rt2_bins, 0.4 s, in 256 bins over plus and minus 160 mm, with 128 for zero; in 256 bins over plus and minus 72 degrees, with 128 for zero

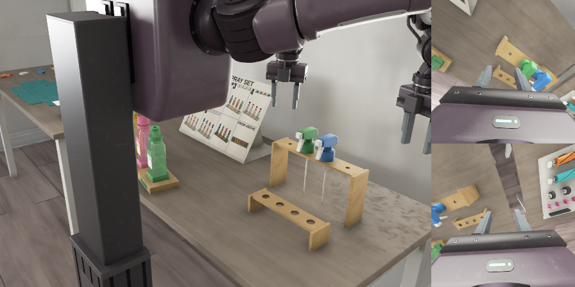R 475 -348 311, -1 0 -100, -27 -96 0, 50. L 510 71 291, 0 0 -100, 48 -88 0, 50. Base. Camera -404 -725 679, 58 71 -40, 77 -63 0

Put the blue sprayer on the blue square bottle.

0 128 128 128 128 128 128 139 136 61 114 128 129 101 139 128 128 128
